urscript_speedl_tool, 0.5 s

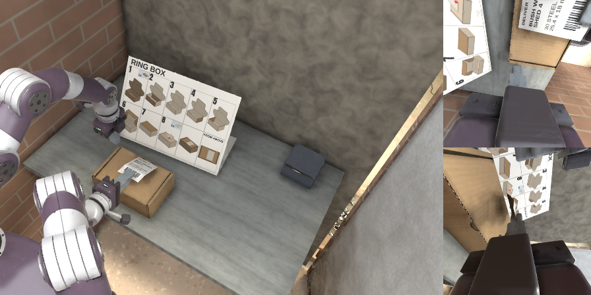R -193 1048 674, 46 21 86, 10 -98 18, 0. L -254 1034 800, 3 100 5, -50 5 -87, 0. Base. Camera 2056, 7 79 60, 100 -9 0

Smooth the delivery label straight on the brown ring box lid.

speedl(in_tool([-0.001, -0.018, 0.004, 0.00, 0.00, 0.00]), a=5) # right
rq_move(255) # right
speedl(in_tool([0.050, 0.004, 0.011, -0.02, 0.01, -0.02]), a=5) # left
rq_move(255) # left
set_base([0.000, 0.000, 0.000])
